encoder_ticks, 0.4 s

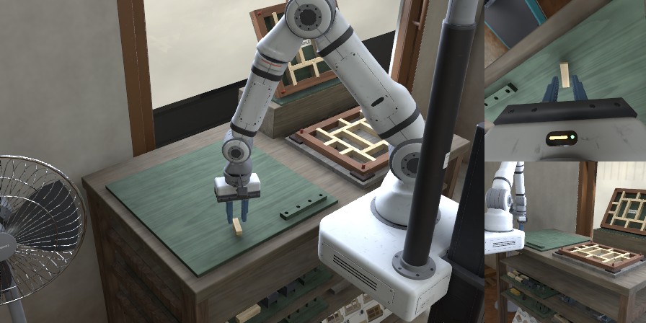R joints -39 34 127 -6 18 70, 426 261 59, 0 0 -100, 43 90 0, 26. Torso joints 588. Camera -490 996 996, 65 -53 -54, -63 -78 1
1599,2429,3492,1985,2250,2848,26,588

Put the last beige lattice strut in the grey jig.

1598,2447,3491,1985,2232,2848,26,588
